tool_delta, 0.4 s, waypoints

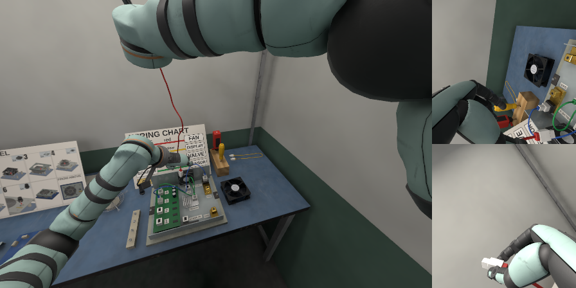R -180 -8 469, -76 7 65, 65 1 76, 2, tips 15 28 104, 14 46 106, 6 38 53. L -131 374 397, -15 82 55, -96 0 -27, 34, tips 13 -8 105, 13 -71 105, 5 -37 62. Base. Camera 643, 0 57 82, 100 0 0

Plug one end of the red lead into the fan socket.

R500500500500500500498t503525489i505474486m500500500 L500500500t500500500i501500500m500500500 B500500500
